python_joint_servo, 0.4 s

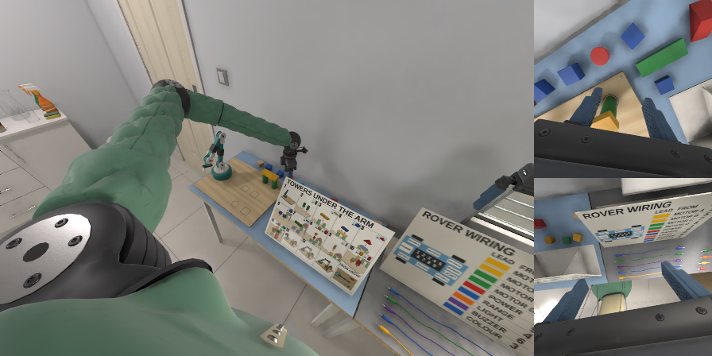R joints 73 61 -62 122 90 -106 60, 644 -302 1157, 0 0 -100, 0 -100 0, 110. L joints 91 49 -119 94 89 -62 -2, 795 344 842, 0 0 -100, -74 -68 0, 61. Torso joints 752. Base. Head 33 44. Camera 133 45 1515, 60 39 -70, 55 -84 -1
right.servo_j([1.282, 1.057, -1.078, 2.133, 1.570, -1.845, 1.040])
right.gripper.move(0.110)
left.servo_j([1.593, 0.858, -2.075, 1.643, 1.545, -1.078, -0.040])
left.gripper.move(0.061)
torso.move(0.752)
base.move(0.000, 0.000, 0.000)
head.move(0.578, 0.767)

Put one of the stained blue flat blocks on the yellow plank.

left.servo_j([1.557, 0.806, -2.051, 1.601, 1.543, -1.079, 0.269])
